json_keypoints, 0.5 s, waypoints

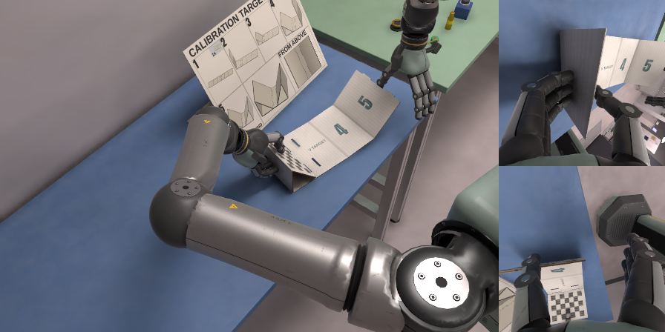R 535 -272 105, -13 14 -98, -99 -2 13, 126, tips 0 -76 145, 23 74 147, 0 74 147, -23 74 146. L 609 80 64, 0 -61 -79, 0 -79 61, 26, tips 0 23 145, 23 -21 147, 0 -21 147, -23 -21 147. Base. Camera -34 549 1020, 53 -33 -78, -58 -81 -6
{"right": {"points": [550.6, -289.3, 222.9, 607.6, -271.1, 95.9, 462.8, -273.3, 114.4], "thumb": [0.0, -75.8, 145.0], "index": [23.0, 73.9, 146.6], "middle": [0.0, 74.2, 146.8], "ring": [-23.0, 74.1, 146.5]}, "left": {"points": [609.5, 154.2, 158.3, 609.4, 62.5, 77.7, 609.5, 98.5, 49.6], "thumb": [0.0, 22.6, 145.1], "index": [23.0, -20.8, 146.6], "middle": [0.0, -20.8, 146.6], "ring": [-23.0, -20.8, 146.8]}, "base": [0.0, 0.0, 0.000]}

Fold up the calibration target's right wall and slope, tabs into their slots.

{"right": {"points": [536.8, -224.6, 262.6, 607.3, -194.7, 144.9, 461.2, -195.9, 147.7], "thumb": [0.0, -76.2, 144.9], "index": [23.0, 73.4, 146.6], "middle": [0.0, 73.4, 147.5], "ring": [-23.0, 73.5, 147.2]}, "left": {"points": [609.2, 154.3, 155.2, 608.9, 68.1, 70.3, 608.9, 92.1, 51.4], "thumb": [0.0, 2.2, 137.1], "index": [23.0, -12.7, 144.6], "middle": [0.0, -12.6, 144.5], "ring": [-23.0, -11.8, 144.7]}}
